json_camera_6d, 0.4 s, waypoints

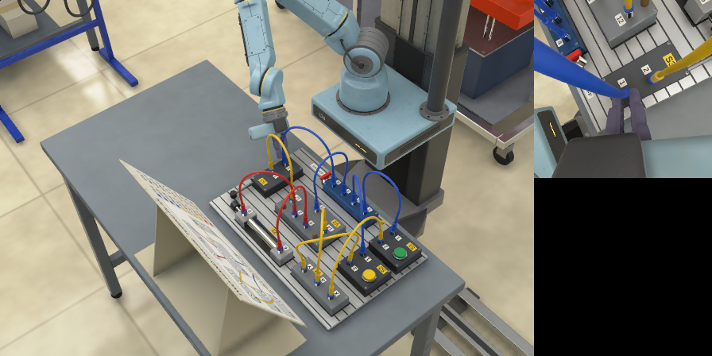R 46 -69 1839, 25 96 14, -95 27 -18, 8. Base. Camera 1398, -5 -67 -74
{"arm": {"position": [0.046, -0.069, 1.839], "rotation": [0.214, 0.086, -0.973, -0.945, 0.271, -0.183], "gripper": 0.008}, "base": [0.000, 0.000, 0.000]}

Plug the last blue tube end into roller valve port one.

{"arm": {"position": [0.047, -0.060, 1.847], "rotation": [0.211, 0.096, -0.973, -0.945, 0.273, -0.179], "gripper": 0.000}, "base": [0.000, 0.000, 0.000]}
